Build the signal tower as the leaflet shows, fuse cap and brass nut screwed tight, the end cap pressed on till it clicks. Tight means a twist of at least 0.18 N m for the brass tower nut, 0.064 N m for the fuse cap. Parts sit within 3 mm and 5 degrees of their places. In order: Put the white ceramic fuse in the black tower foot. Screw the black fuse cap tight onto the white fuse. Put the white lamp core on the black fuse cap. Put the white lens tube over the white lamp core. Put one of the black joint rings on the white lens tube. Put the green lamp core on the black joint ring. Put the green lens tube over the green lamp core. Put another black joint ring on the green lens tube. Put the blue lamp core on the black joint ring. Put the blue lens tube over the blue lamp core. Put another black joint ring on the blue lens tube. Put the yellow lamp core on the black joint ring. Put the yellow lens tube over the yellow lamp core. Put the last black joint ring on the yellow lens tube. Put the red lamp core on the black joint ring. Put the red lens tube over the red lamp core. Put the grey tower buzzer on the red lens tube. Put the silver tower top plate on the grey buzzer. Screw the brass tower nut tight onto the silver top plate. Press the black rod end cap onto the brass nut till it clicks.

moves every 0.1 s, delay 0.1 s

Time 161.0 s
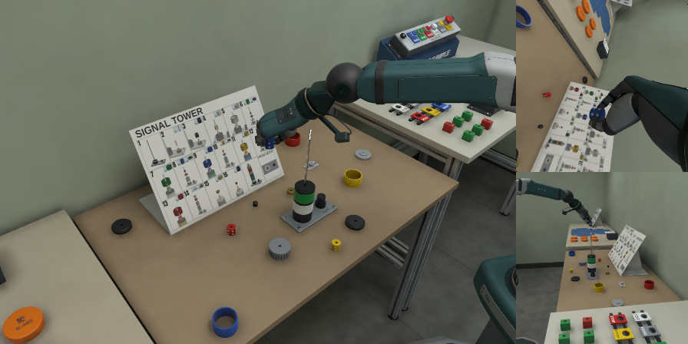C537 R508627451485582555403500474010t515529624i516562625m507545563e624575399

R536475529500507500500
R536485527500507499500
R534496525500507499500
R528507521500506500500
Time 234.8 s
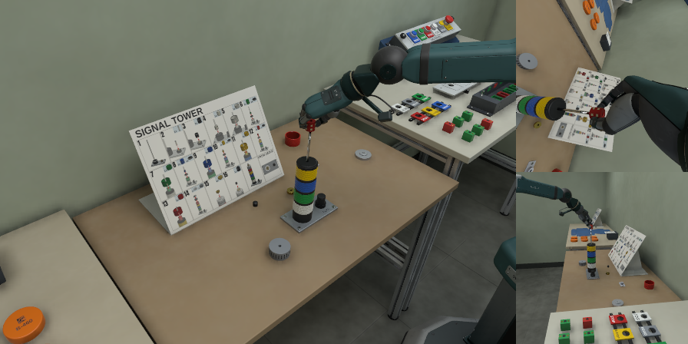C537 R532628467485582555404500473009t516530624i516563625m507545563e649574417

R500505500
R500505500
hold
R501501500
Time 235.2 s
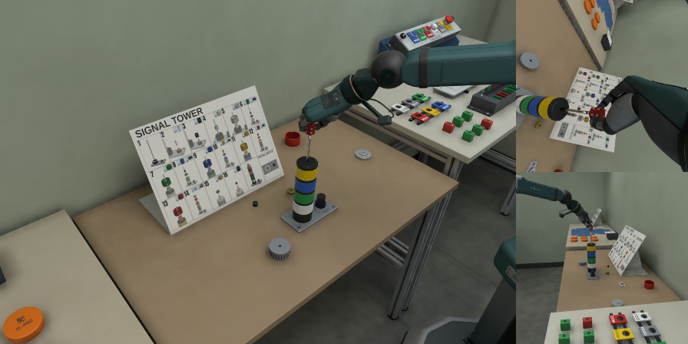C537 R532630467485582555404500473009t516530624i516563625m507545563e649574417

hold
hold
R500508500
R500518500
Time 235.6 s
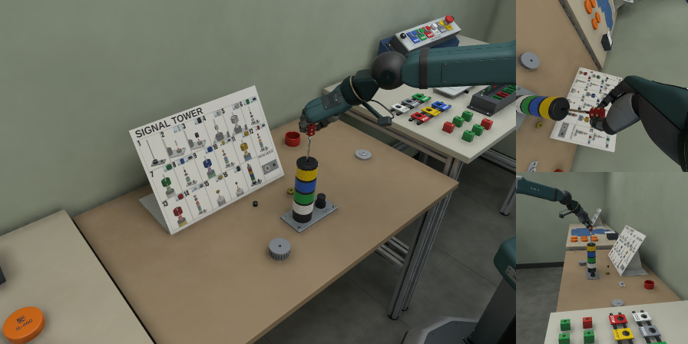C537 R532630467485582555404500473009t516530624i516563625m507545563e649574417

R500529500
R501534500
R501533500
R500528500
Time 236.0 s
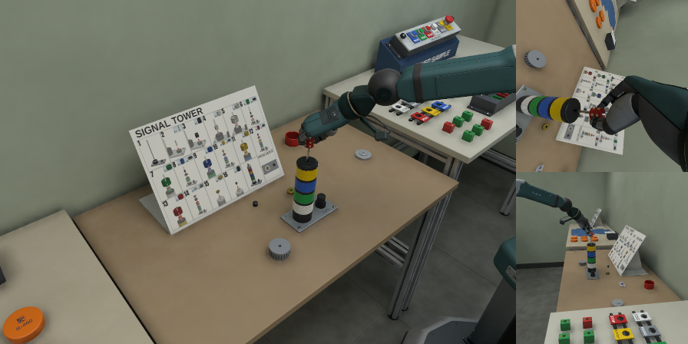C537 R532643467485582555404500473009t516530624i516563625m507545563e646575418

R500521499
R500514499
R500507500
hold
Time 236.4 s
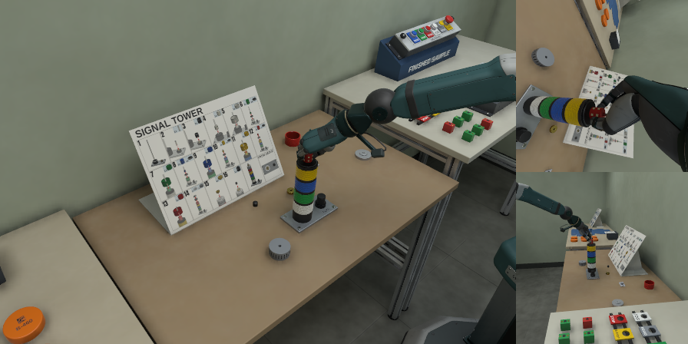C537 R532651467485582555404500473009t516530624i516563625m507545563e645576419

hold
R500500499t500509498i501490497
R500499499t500503499i500497499
R500499498t500499500i500501500
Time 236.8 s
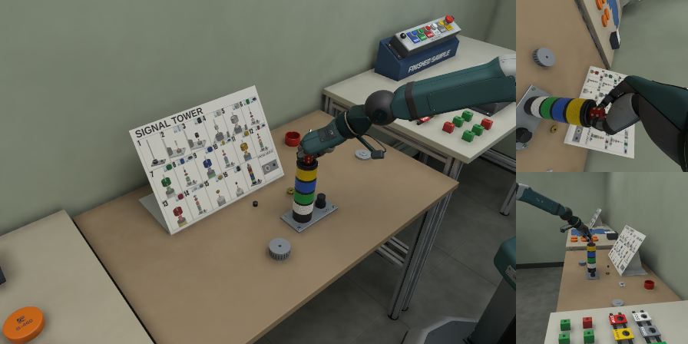C537 R532651467485582555404500473009t515530624i515563625m507545563e644576419

R501498496t500497500i500503500
R503495492t501495500i501505500
R505490489499499501500t500482500i500518500m500500502
R506483489497502502500t500478500i500522500m500500506
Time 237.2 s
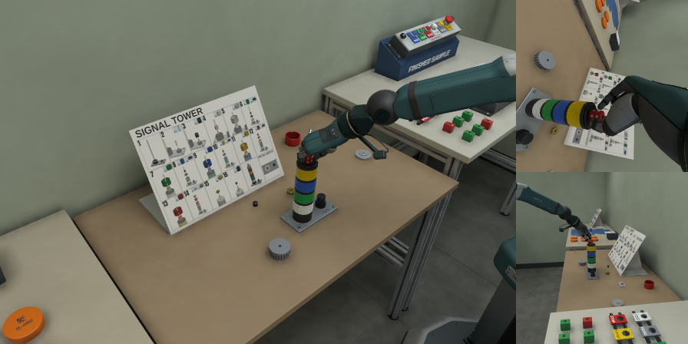C537 R533650465484583554404500473016t515526624i516568625m507545563e646575418

R506478492495505503500t500482500m499500507
R506476497492508505500i500509500m499500506
R505475503491510506500m500499505
R504479509490512505500m500499504
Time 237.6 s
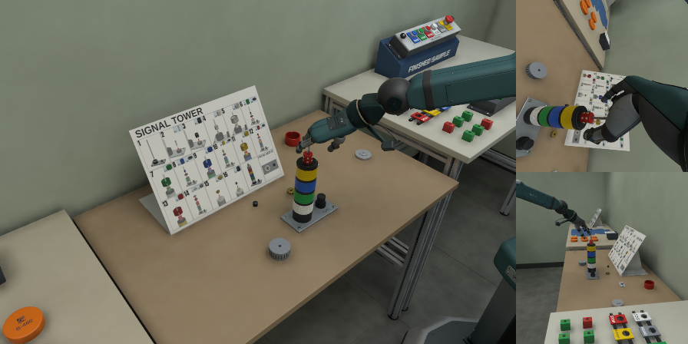C537 R535641462484586548402492482046t515506624i515588625m506544571e651573415

R503484514489513505500
R502490519489514505500
R501495522490514505500
R501501526491514505500
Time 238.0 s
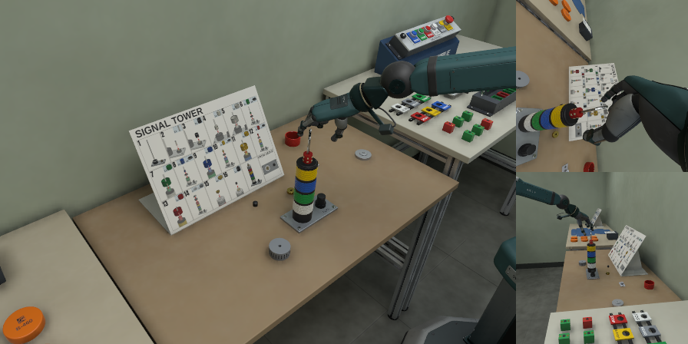C537 R537634468485592537402483503047t515505624i515589625m506543574e653573416

R500504528491514505500
R500508530491514505500
R500511532491514505500
R501513533491514505500
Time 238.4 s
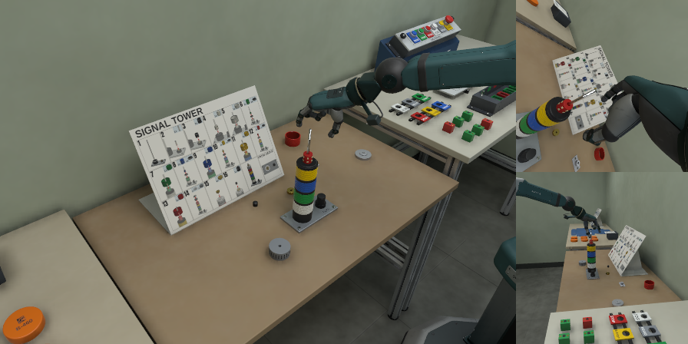C537 R536637479485595526406478527047t515505624i515589625m506543574e650574420

R502515534491514505500
R502517535491514505500
R503518536491514505500
R504519537492514506500
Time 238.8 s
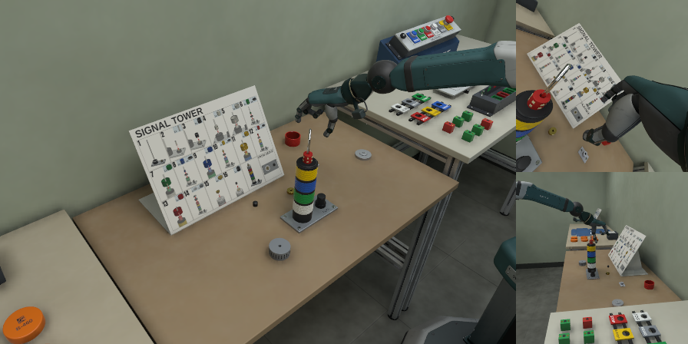C537 R537644493483597516416477549047t515505624i515589625m506543574e644577426

R504520538492514506500
R505521537492514506500
R505520537492514507500
R505520537492514507500
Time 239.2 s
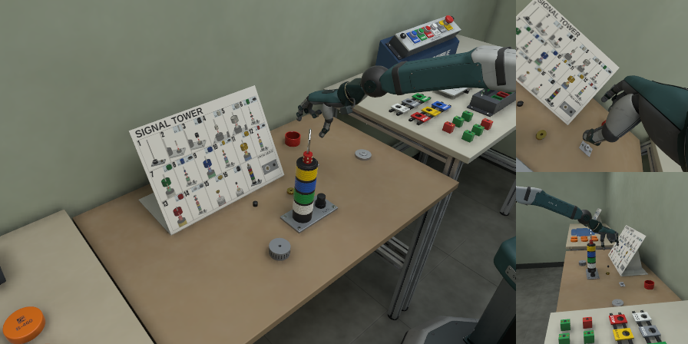C537 R538653509476597508431478569047t515505624i515589625m506543574e639581434

R504521538492514507500
R503523537493514508500
R504523537493514508500
R504523537493514508500
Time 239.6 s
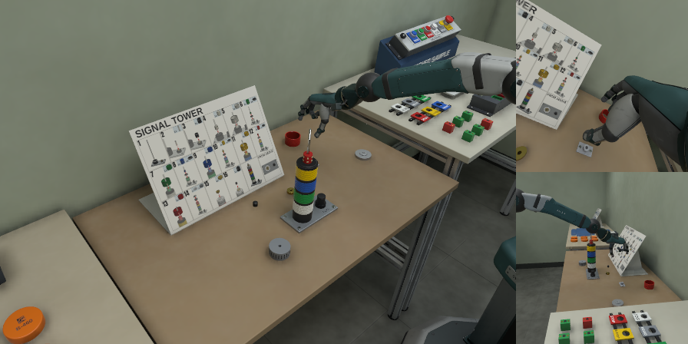C537 R539662524467594502450480584047t515505624i515589625m506543574e635588443

R505523536493514509500
R506522536494514509500
R507522536494514509500
R508523535493514509500
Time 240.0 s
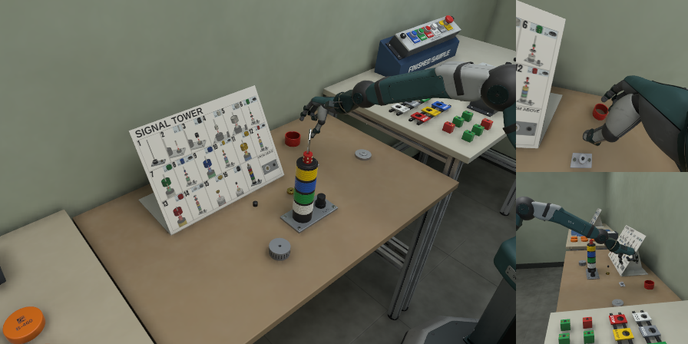C537 R540672540455589500471485595047t515505624i515589625m506543574e631596452

R507523534493513509500
R507522534494513509500
R507521534494513509500
R507519530494511508500
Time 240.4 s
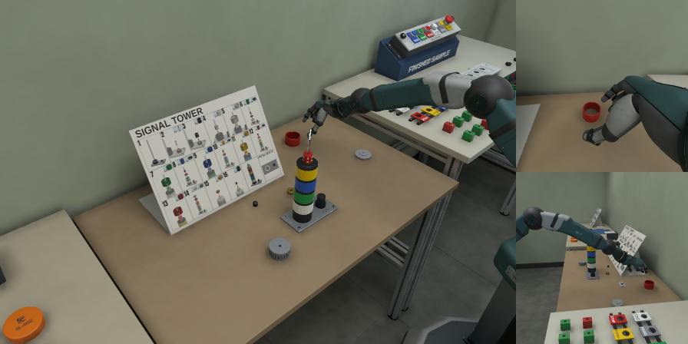C537 R542681554444583501492493599047t515505624i515589625m506543574e629606461

R506516524495509507500
R505512519497507506500
R503509514498505504500
R502505508499503502500
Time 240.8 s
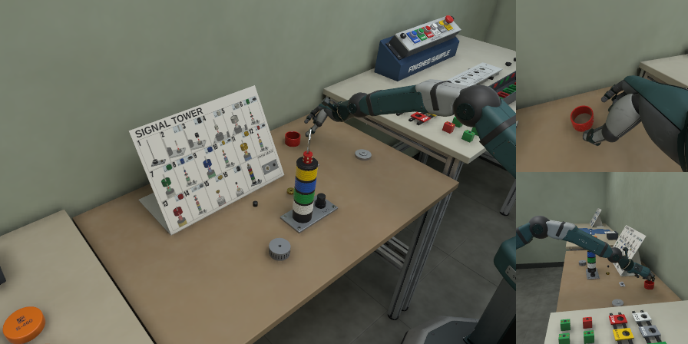C537 R544688564436577504505500600047t515505624i515589625m506543574e628615467

hold
hold
hold
R496504501500500500500
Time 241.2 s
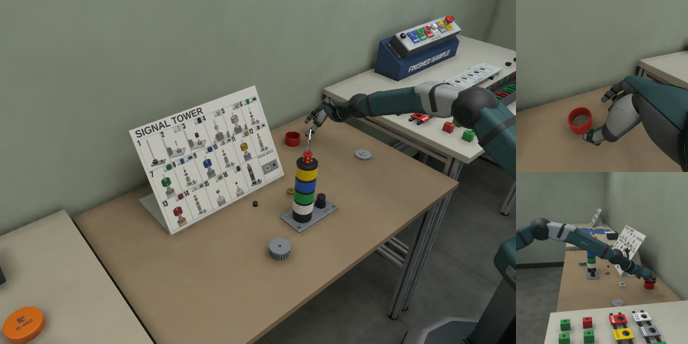C537 R544688566435576504507501600047t515505624i515589625m506543574e628617469

R491508502500499500500
R486513502
R483516501500498500500
R482516501500498500500
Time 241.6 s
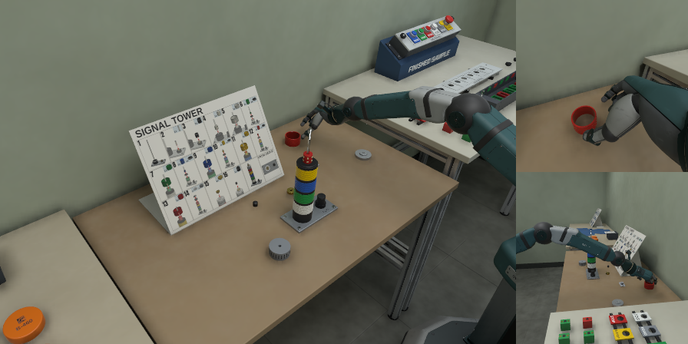C537 R540692566435576503506501600047t515505624i515589625m506543574e626621470

R484514501
R488510501500499501500
R492507500501499500500
hold
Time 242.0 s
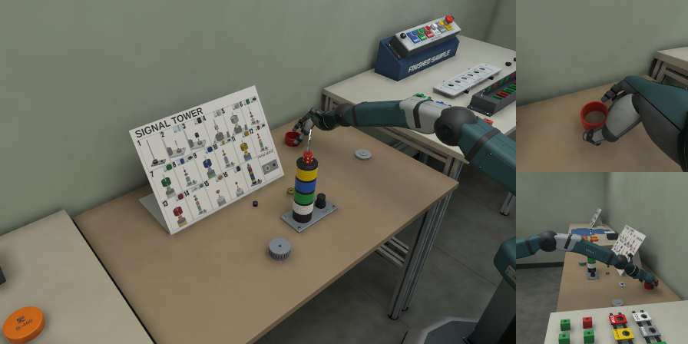C537 R534698567435576501504501600047t515505624i515589625m506543574e622631471

hold
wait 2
Rt500506500i500495500
hold
Rt500506500i500495500
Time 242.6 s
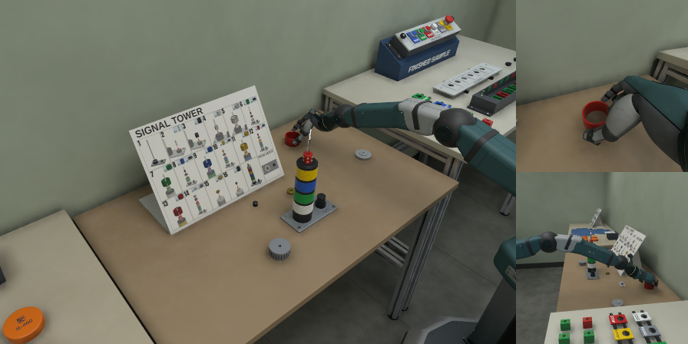C537 R533699567435576502503500600043t515507624i515587625m506543574e621632471

Rt500505500i500495500
Ri500495500
Rt500504500i500495500
Rt500504500i500499500
Ri500496500
Rt500509499i500490499m500500497
Rt500513499i501485498
R500499500t501513499m500500497
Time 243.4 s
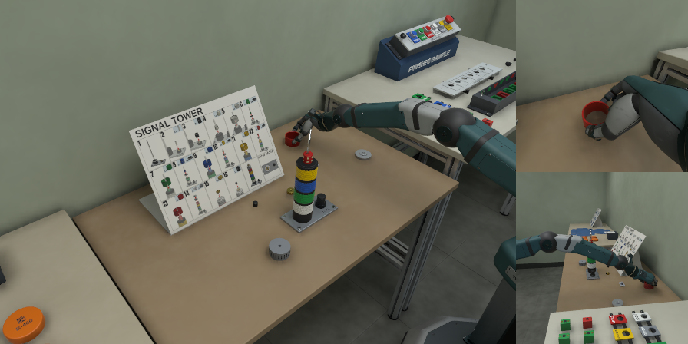C537 R533698567435576502503500600033t515514624i515580625m506543573e621632471

R499491500t501515498i502485498m500500497
R498482497500500500500t501516498m500500497
R495474488500499500500m500500497
R493469478500497500500t501515498i501485498m500500497
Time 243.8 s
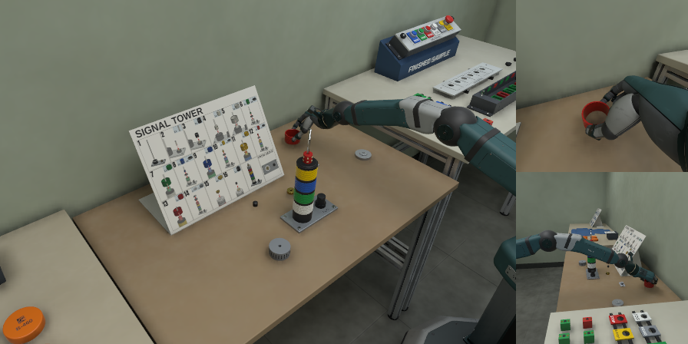C537 R533694566435576501503501600032t515514624i515579625m506544569e622627470

R491466468500496500500
R491465463500496500500m500500497
R490466459500495500500
R489469457499494499500
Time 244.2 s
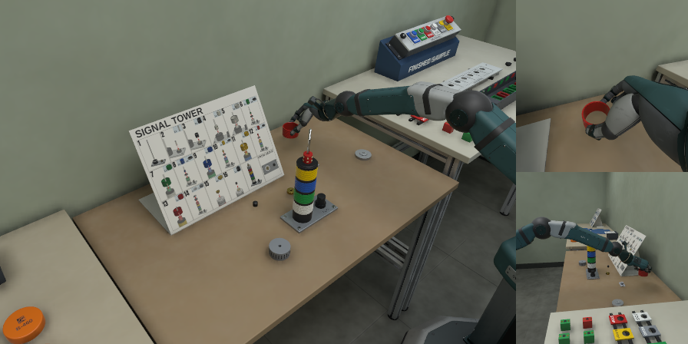C537 R529681554435576498498500600032t515514624i515579625m506544566e623615463

R488472455499494499500m500501498
R488474454500494500500
R488474453500494500500
R488474452499494500500
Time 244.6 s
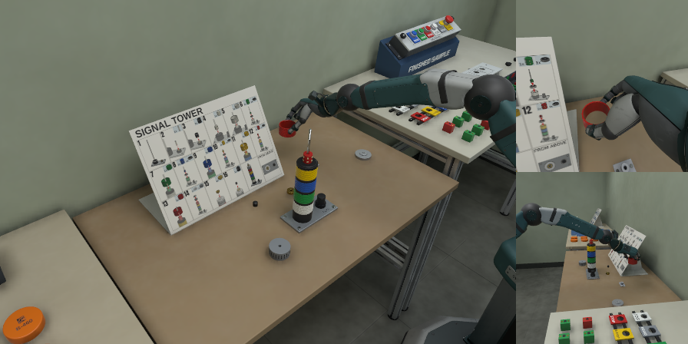C537 R525668535435576493490500599033t515514624i515579625m506544563e625601453

R489474452499493499500
R489475452500493499500
R489476452500493500500
R489478451500493500500
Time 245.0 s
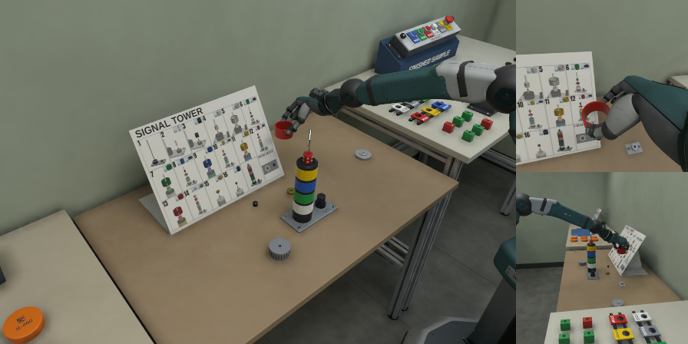C537 R521657514437576487480500598033t515514624i515579625m506545563e629591442

R489479451499493500500
R490480450499493500500
R490480450500492499500
R491481450500492499500
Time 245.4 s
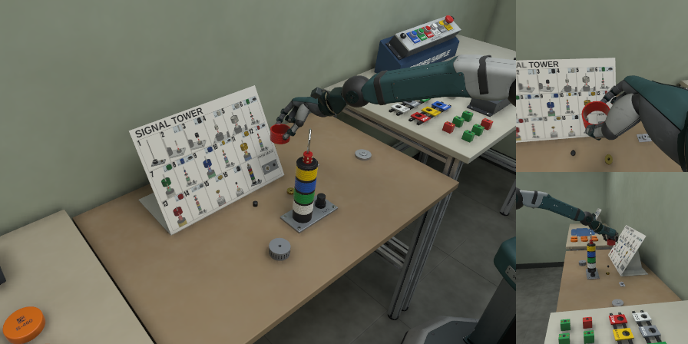C537 R516648494438576480470501595033t515514624i515579625m506545563e632585433

R490481451500492500500
R491482450500492500500
R492483448500492500500
R493484447499492500500
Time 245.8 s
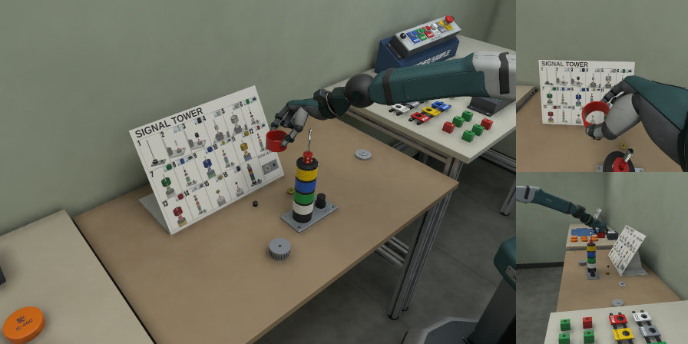C537 R513640473441576473459500591033t515514624i515579625m506545563e636580425

R494485447499491500500
R494485447500491500500
R495487446500491500500
R496488444499491500500
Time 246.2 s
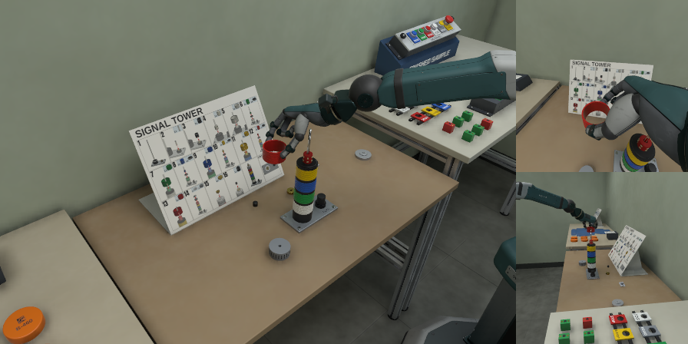C537 R510633450445576466448500585033t515514624i515579625m506545563e639578418

R498489445499491500500
R501490447500491500500
R503490447500491500500
R503489446500491500500
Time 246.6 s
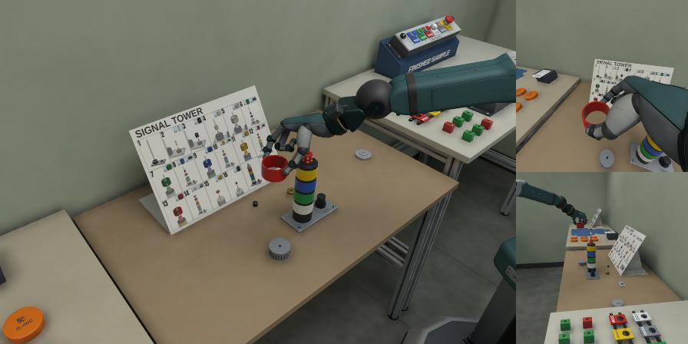C537 R510628427450576459437500577033t515514624i515579625m506545563e643576413

R502490446500491500500
R500491446500490499500
R500491446500490499500
R500490445499491500500
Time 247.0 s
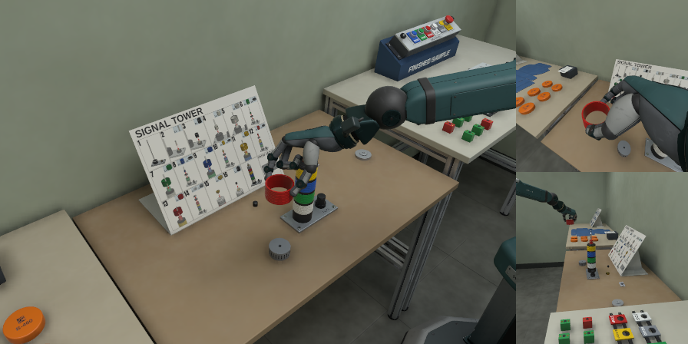C537 R511624405457577452427501568033t515514624i515579625m506545563e645575409

R499489447499491500500
R497489449500491500500
R496491454500492500500
R496491459500493501500
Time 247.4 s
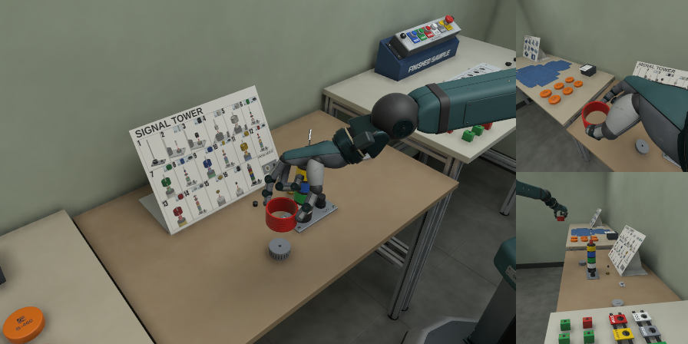C537 R511620383464577447418501557033t515514624i515579625m506545563e643575405

R497493467499495500500
R497495476499496500500
R499497486
hold
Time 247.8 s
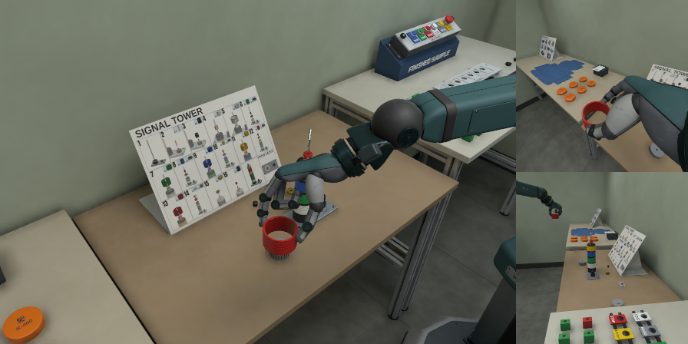C537 R509616368468576444413501550033t515514624i515579625m506545563e639577401

hold
hold
B499500501
B492500504
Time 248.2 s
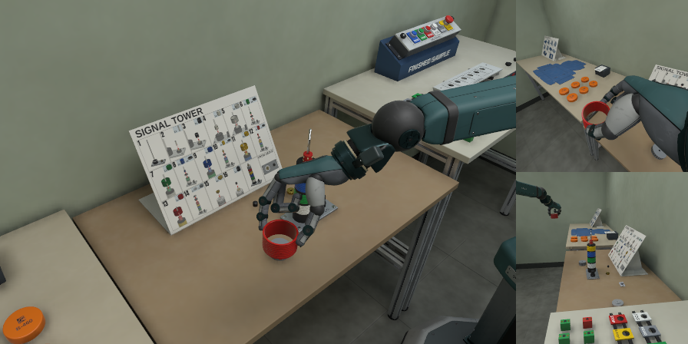C537 R509616367468576444413501550033t515514624i515579625m506545563e639577401

B479500511
B464499518
B452499524
R501498500 B445499527
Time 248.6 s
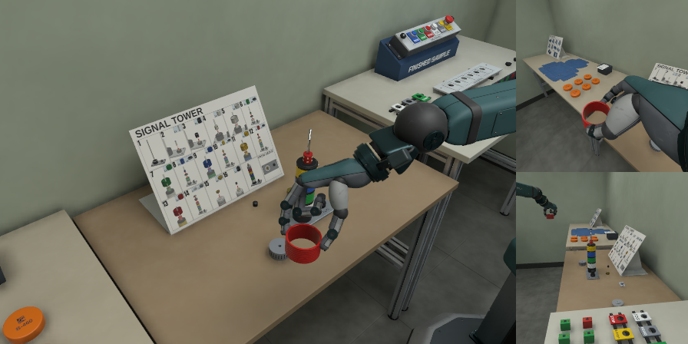C537 R521616365471576442411501546033t515514624i515579625m506545563e647577403

B442498529
R500500500 B443498530
B449499525
B459499519
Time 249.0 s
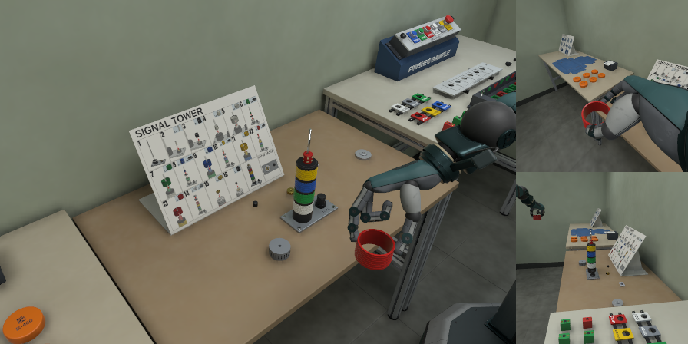C537 R548616362476576440408501538033t515514624i515579625m506545563e670577411

B471499514
R499501499 B486500506
B497500496
B501500486
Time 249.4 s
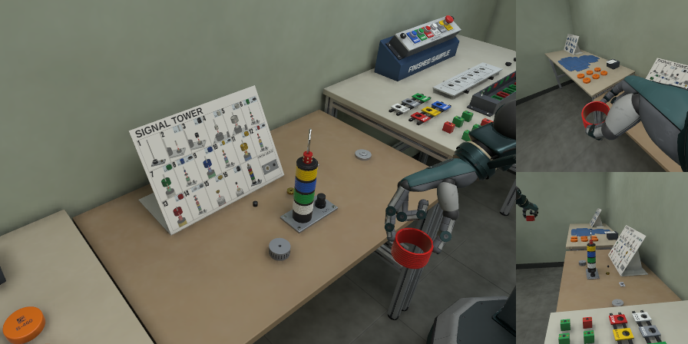C537 R559616362477576439407501536033t515514624i515579625m506545563e682577416

B501500475
R501499502 B500500464
R499500502 B500500453
B500500444
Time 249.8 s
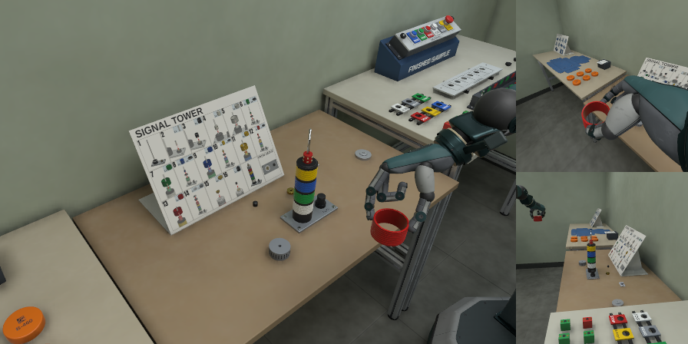C537 R553616377472576442410501544033t515514624i515579625m506545563e681577419

R500500500500500500500 B500500436
R500500500 B500500431
B500500426
R500500501 B500500423
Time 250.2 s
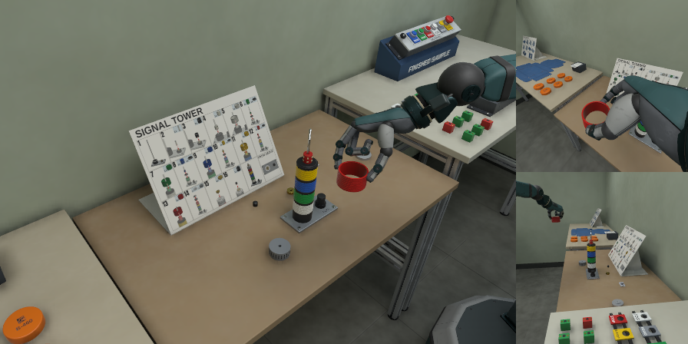C537 R544616418460576449422501563033t515514624i515579625m506545563e678577431

B500500421
B500500422
B500500425
B500500428
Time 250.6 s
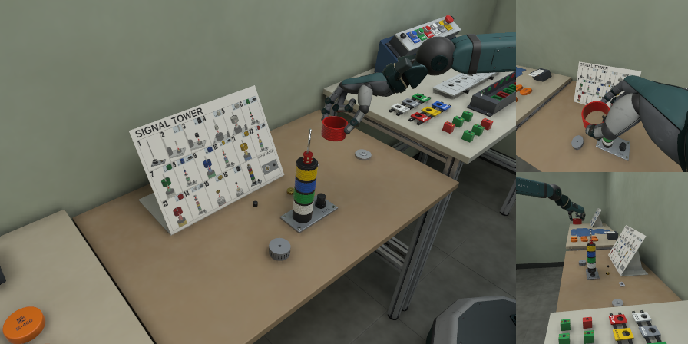C537 R544616456450576459437501578033t515514624i515579625m506545563e678577440

B500500434
B500500442
B500500451
R500500500 B500500460
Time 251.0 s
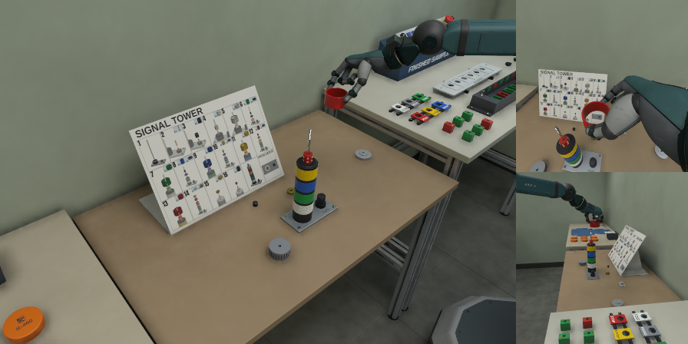C537 R551616490443576469453501588033t515514624i515579625m506545563e679577449

B500500471
R500500499 B500500482
R499499498
hold
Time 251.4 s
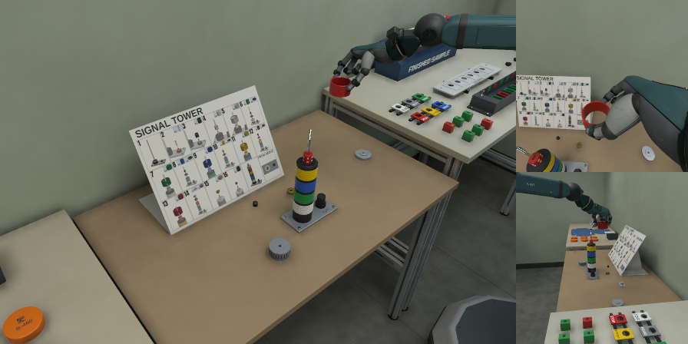C537 R556616503441576473460501591033t515514624i515579625m506545563e681577454

R500500500
hold
hold
R496497493500499500500
R490494484500497500500
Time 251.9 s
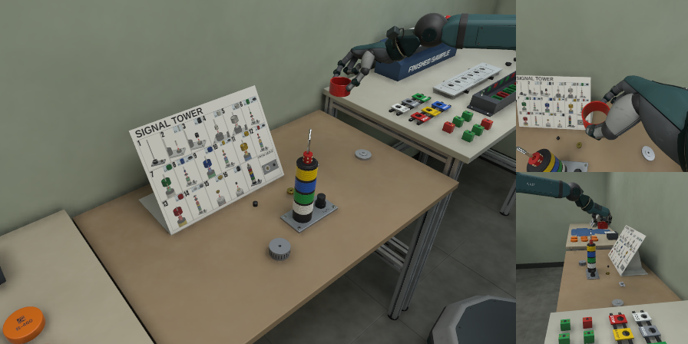C537 R555616503441576473459501591033t515514624i515579625m506545563e681577454

R483491474500495500500
R478488466500493500500
R474490460500492500500
R471493457500492500500
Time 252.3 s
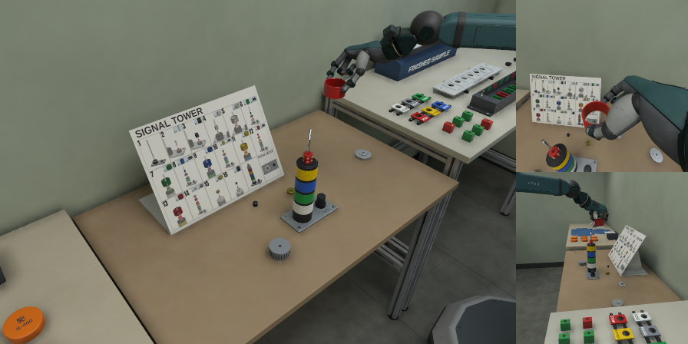C537 R549612493443576469453501588033t515514624i515579625m506545563e677578453

R470500457500492500500
R473508459500493501500
R478515468500494501500
R485519477500496500500t500515498
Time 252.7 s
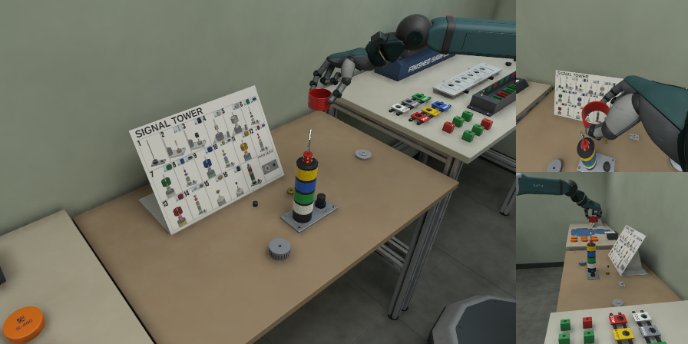C537 R537613475447576463443501582033t515514624i515579625m506545563e669582450

R492518487
R497514494
R500508498500500501500
hold
